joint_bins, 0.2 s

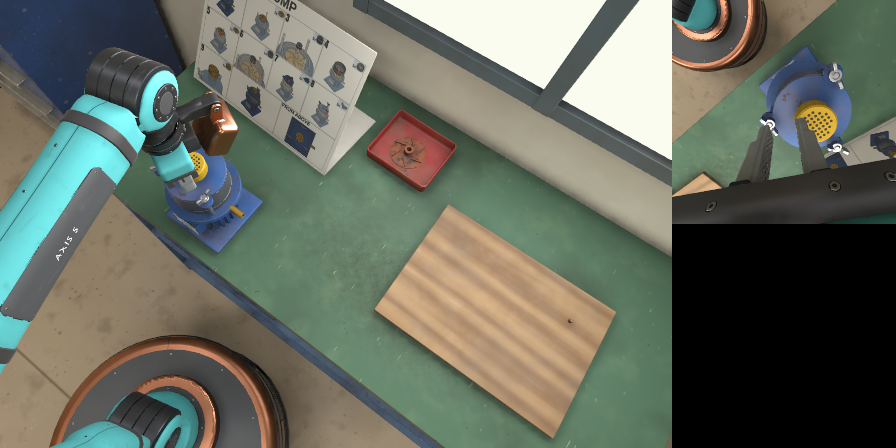R joints 6 -15 103 1 91 40, 502 -44 239, 0 1 -100, 72 70 1, 27. Camera 226 -367 922, 36 8 -93, 27 -96 2

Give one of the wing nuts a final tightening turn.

132 127 133 126 124 112 62
